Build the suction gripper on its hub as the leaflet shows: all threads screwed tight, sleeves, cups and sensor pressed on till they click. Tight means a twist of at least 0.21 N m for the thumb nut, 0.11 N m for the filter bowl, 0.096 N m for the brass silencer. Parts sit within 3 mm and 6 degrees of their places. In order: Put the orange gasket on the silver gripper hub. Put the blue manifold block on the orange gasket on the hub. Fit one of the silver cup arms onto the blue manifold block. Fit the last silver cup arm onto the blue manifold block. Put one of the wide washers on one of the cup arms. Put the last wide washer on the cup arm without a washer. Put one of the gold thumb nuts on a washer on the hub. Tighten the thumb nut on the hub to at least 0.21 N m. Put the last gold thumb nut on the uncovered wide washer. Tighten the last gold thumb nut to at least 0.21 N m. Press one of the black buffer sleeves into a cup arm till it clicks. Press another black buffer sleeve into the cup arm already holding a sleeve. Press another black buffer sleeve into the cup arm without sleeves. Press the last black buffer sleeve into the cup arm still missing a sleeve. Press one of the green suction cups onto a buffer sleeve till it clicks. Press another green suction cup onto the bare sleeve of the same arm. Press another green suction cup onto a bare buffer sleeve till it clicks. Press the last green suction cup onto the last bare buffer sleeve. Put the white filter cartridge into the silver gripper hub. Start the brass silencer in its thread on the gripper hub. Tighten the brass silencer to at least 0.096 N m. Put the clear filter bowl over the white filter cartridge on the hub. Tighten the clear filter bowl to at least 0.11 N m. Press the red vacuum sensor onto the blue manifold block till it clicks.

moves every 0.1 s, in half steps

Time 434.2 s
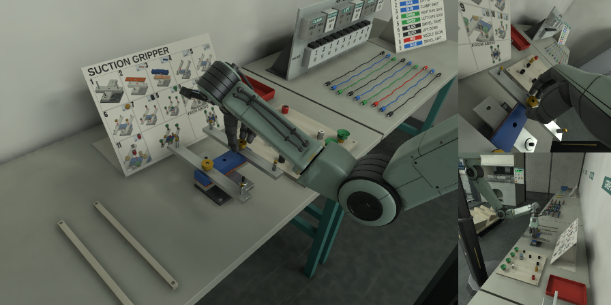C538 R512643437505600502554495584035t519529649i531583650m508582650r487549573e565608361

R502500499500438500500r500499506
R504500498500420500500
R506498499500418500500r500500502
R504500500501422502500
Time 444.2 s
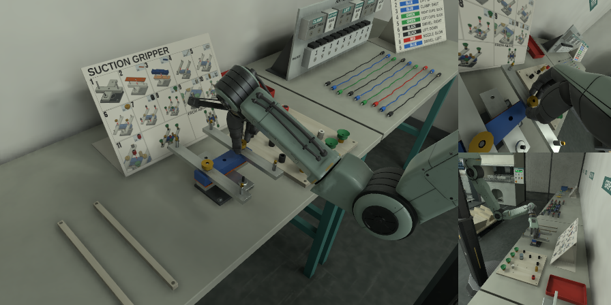C538 R512643437505600503528496596032t519530649i531582650m508582649r487549575e574613356

R504500500501422502500
R503500501501426502500r500500502
R501500502501430502500
R501500502501432502500
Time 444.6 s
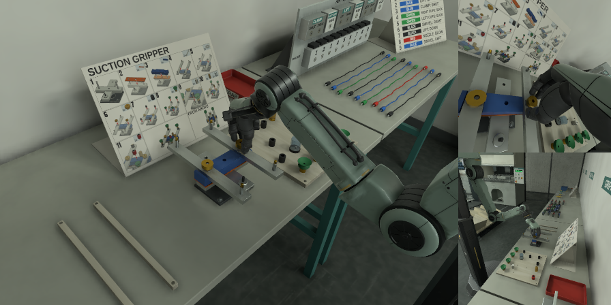C538 R513643438503600505471496595033t519530649i530582650m508582649r487549579e585617353

R503500501499434503500
R503498501499434503500
R504498503501434502500
R502500504500432500500
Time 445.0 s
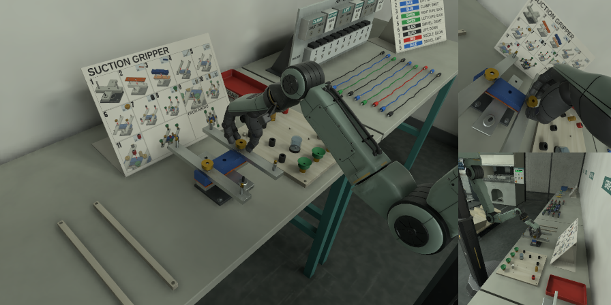C538 R513643438499600506424495564033t519530649i530582650m508582649r487549580e589618355

R501500502498432501500
R501498502498430501500
R502498504498428501500
R502500504498424501500
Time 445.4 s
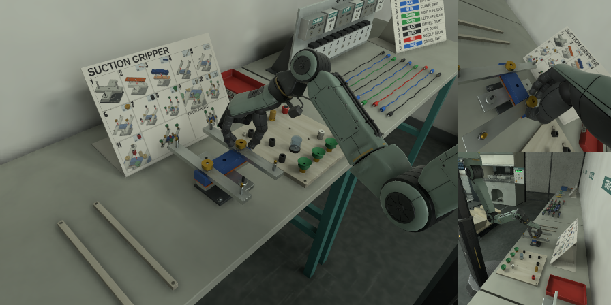C538 R513643438496600505401496516033t519530649i530582650m508582649r487549580e587614365

R502500504498418501500t501503500i500497500m500498500
R499498503497414499500t500505500i500494500m500494500
R499498503497418499500i500495500m500491500
R499498503498434501500t500504500i500495500m500496500
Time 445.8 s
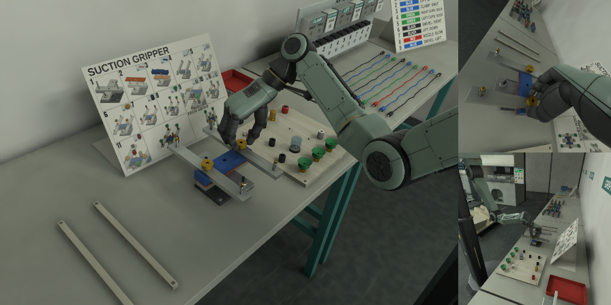C538 R513643438495600502411496455024t519534649i531578650m508577650r487549580e581605382

R500498500498462501500t501500500i500499500m500501500
R502498499499514498500t500504499i500497499m500500499r500500499
R504498498499562498500t501509498i499495499m500497499r500500496
R503498496500584500500t501511497i499494498m500495498
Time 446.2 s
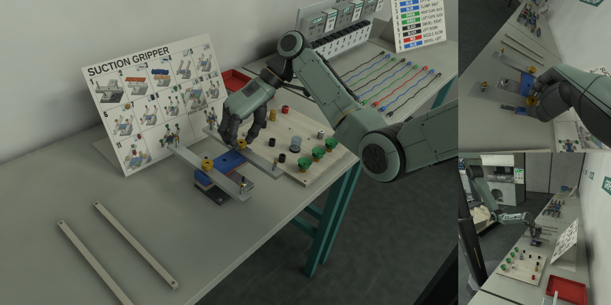C538 R513643439495600501411496454023t519535649i531577650m508577649r487549579e581606381

R500498496501586502500r500500496
R500498496501582502500t502510498i499493498m500494498r500500497
R501498497500576500500r500500497
R499498498502574499500r500500497
